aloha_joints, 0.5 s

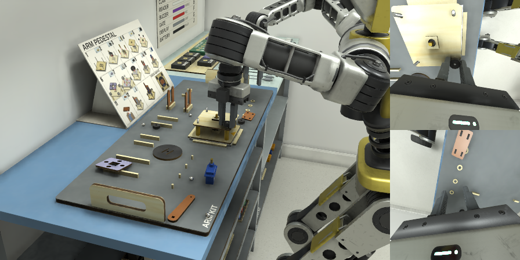R joints 122 57 -125 119 -78 76 -67, 382 -243 104, 0 0 -100, 84 54 0, 38. L joints 110 23 -114 110 -77 70 157, 383 60 81, 0 0 -100, -98 22 0, 24. Torso joints 361. Base. Camera 97 1110 588, 31 -84 -44, -94 -35 1
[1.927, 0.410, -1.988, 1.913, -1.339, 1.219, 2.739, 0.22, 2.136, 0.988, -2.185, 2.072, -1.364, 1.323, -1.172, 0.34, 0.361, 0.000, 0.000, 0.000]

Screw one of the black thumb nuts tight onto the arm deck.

[1.860, 0.435, -1.913, 1.914, -1.390, 1.284, 1.602, 0.13, 2.136, 0.988, -2.185, 2.072, -1.364, 1.322, -1.172, 0.34, 0.361, 0.000, 0.000, 0.000]
